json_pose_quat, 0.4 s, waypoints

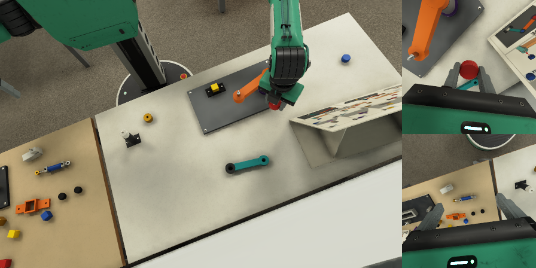R 399 -291 320, 0 0 -100, 0 100 0, 110. L 584 519 165, 0 0 -100, 73 68 0, 36. Camera 899 310 891, -36 -5 -93, 23 96 -14
{"right": {"position": [0.399, -0.291, 0.320], "rotation": [0.001, 0.000, -1.000, 0.001], "gripper": 0.110}, "left": {"position": [0.584, 0.519, 0.165], "rotation": [0.000, 0.401, 0.916, -0.002], "gripper": 0.036}}

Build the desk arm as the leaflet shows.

{"right": {"rotation": [0.001, 0.000, -1.000, 0.000]}, "left": {"position": [0.555, 0.525, 0.184], "rotation": [0.000, 0.256, 0.967, -0.002], "gripper": 0.026}}
